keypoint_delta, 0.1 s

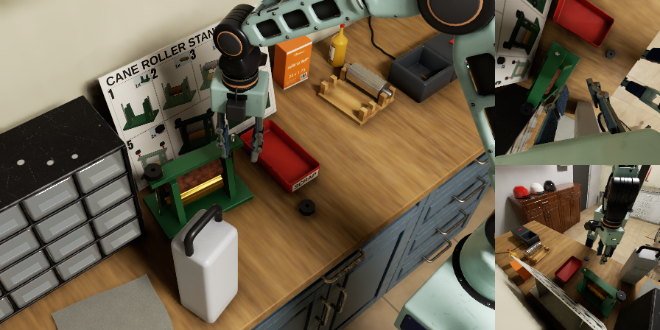R -3 836 724, 0 100 0, 99 0 -16, 45. Base. Camera 1876, 1 77 63, 100 -1 0

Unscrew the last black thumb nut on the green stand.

R479496498502500510498500490
